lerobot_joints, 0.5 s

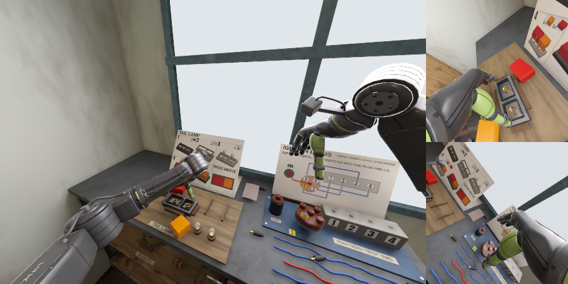R joints 89 49 -39 109 72 -115 45, 455 -263 344, 0 0 -100, 100 0 0, 96, tips 15 -12 123, 21 106 124, 4 106 125, -13 107 122, -28 104 102. L joints 75 13 -70 72 33 -115 114, 599 140 97, 9 -1 -100, -34 -94 -2, 96, tips 15 12 123, 21 -102 125, 4 -107 125, -13 -106 122, -28 -103 103. Torso joints 354. Base. Camera 116 -2 558, 91 -1 -41, -1 -100 0
{"right_j1.pos": 88.6, "right_j2.pos": 49.3, "right_j3.pos": -38.9, "right_j4.pos": 109.0, "right_j5.pos": 71.9, "right_j6.pos": -115.3, "right_j7.pos": 44.7, "right_grip.pos": 100, "right_thumb_x.pos": 14.9, "right_thumb_y.pos": -11.9, "right_thumb_z.pos": 123.1, "right_index_x.pos": 21.1, "right_index_y.pos": 105.6, "right_index_z.pos": 124.2, "right_middle_x.pos": 3.9, "right_middle_y.pos": 106.2, "right_middle_z.pos": 125.3, "right_ring_x.pos": -12.6, "right_ring_y.pos": 106.7, "right_ring_z.pos": 121.6, "right_little_x.pos": -28.1, "right_little_y.pos": 104.3, "right_little_z.pos": 102.2, "left_j1.pos": 75.4, "left_j2.pos": 13.4, "left_j3.pos": -69.8, "left_j4.pos": 72.0, "left_j5.pos": 33.4, "left_j6.pos": -115.5, "left_j7.pos": 114.0, "left_grip.pos": 100, "left_thumb_x.pos": 15.1, "left_thumb_y.pos": 11.8, "left_thumb_z.pos": 122.9, "left_index_x.pos": 20.6, "left_index_y.pos": -101.8, "left_index_z.pos": 125.4, "left_middle_x.pos": 3.8, "left_middle_y.pos": -106.6, "left_middle_z.pos": 125.1, "left_ring_x.pos": -12.6, "left_ring_y.pos": -105.7, "left_ring_z.pos": 121.9, "left_little_x.pos": -28.3, "left_little_y.pos": -103.0, "left_little_z.pos": 103.0, "t1.pos": 354.4, "forward.pos": 0.0, "left.pos": 0.0, "turn_left.pos": 0.0}

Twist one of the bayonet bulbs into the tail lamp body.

{"right_j1.pos": 88.8, "right_j2.pos": 49.2, "right_j3.pos": -38.9, "right_j4.pos": 108.9, "right_j5.pos": 71.9, "right_j6.pos": -115.5, "right_j7.pos": 44.7, "right_grip.pos": 100, "right_thumb_x.pos": 14.9, "right_thumb_y.pos": -11.9, "right_thumb_z.pos": 123.1, "right_index_x.pos": 21.1, "right_index_y.pos": 105.6, "right_index_z.pos": 124.3, "right_middle_x.pos": 3.9, "right_middle_y.pos": 106.2, "right_middle_z.pos": 125.3, "right_ring_x.pos": -12.6, "right_ring_y.pos": 106.7, "right_ring_z.pos": 121.6, "right_little_x.pos": -28.2, "right_little_y.pos": 104.3, "right_little_z.pos": 102.2, "left_j1.pos": 76.7, "left_j2.pos": 16.2, "left_j3.pos": -74.5, "left_j4.pos": 82.5, "left_j5.pos": 37.9, "left_j6.pos": -113.9, "left_j7.pos": 112.5, "left_grip.pos": 70, "left_thumb_x.pos": 15.1, "left_thumb_y.pos": -8.6, "left_thumb_z.pos": 124.8, "left_index_x.pos": 21.0, "left_index_y.pos": -87.4, "left_index_z.pos": 126.0, "left_middle_x.pos": 3.9, "left_middle_y.pos": -88.6, "left_middle_z.pos": 125.5, "left_ring_x.pos": -12.5, "left_ring_y.pos": -88.7, "left_ring_z.pos": 121.8, "left_little_x.pos": -27.2, "left_little_y.pos": -87.1, "left_little_z.pos": 109.0, "t1.pos": 353.2, "forward.pos": -0.1, "left.pos": 0.0, "turn_left.pos": 0.0}
